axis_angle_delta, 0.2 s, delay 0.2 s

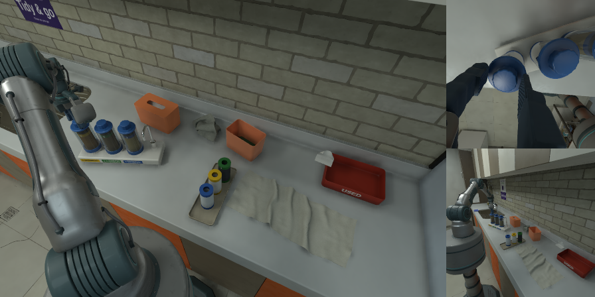R 352 610 210, 0 0 -100, -7 -100 0, 56. Base. Camera 49 -263 901, 56 33 -76, 53 -85 1

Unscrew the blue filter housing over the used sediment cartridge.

position: -1.6 0.6 0.1; rotation: -0.01 0.01 -1.00 36.6
base: 0.0 0.0 0.0
